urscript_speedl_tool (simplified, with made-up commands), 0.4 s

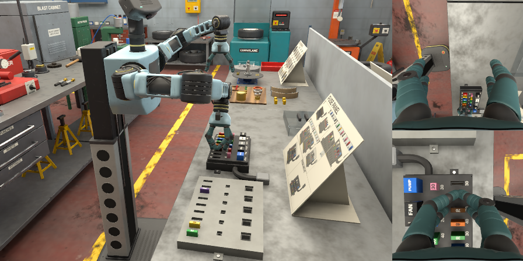R 80 545 1078, -9 90 -42, -98 -1 19, 0, tips 19 -3 130, 19 6 132, -19 26 131, -19 -26 131. L 116 345 1554, 0 100 0, 98 0 -19, 112, tips 19 66 131, 19 -66 131, -19 -66 131, -19 66 131. Base. Camera 1473, 0 40 92, 100 1 0

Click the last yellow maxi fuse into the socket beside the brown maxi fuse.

right: speedl(in_tool([0.086, 0.003, -0.051, 0.00, 0.00, 0.00]), a=5)
right: rq_move(255)
right: set_thumb([0.000, 0.000, 0.000])
right: set_index([0.000, 0.000, 0.000])
right: set_middle([0.000, 0.000, 0.000])
right: set_ring([0.000, 0.000, 0.000])
left: speedl(in_tool([0.000, 0.000, 0.000, 0.00, 0.00, 0.00]), a=5)
left: rq_move(0)
left: set_thumb([0.000, 0.000, 0.000])
left: set_index([0.000, 0.000, 0.000])
left: set_middle([0.000, 0.000, 0.000])
left: set_ring([0.000, 0.000, 0.000])
set_base([0.000, 0.000, 0.000])
